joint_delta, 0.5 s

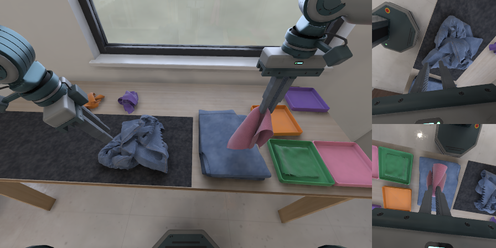R joints 121 50 -102 125 -67 89 -108, 465 -237 327, 0 0 -100, 0 100 0, 10. L joints 101 65 -82 142 102 -83 18, 409 236 277, 13 -23 -97, 87 50 0, 28. Torso joints 716. Base. Head 0 49. Camera 133 -1 638, 66 0 -75, 0 -100 0

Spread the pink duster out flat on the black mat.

R500499500500500500501495 L500501500500500500498500 B498355504
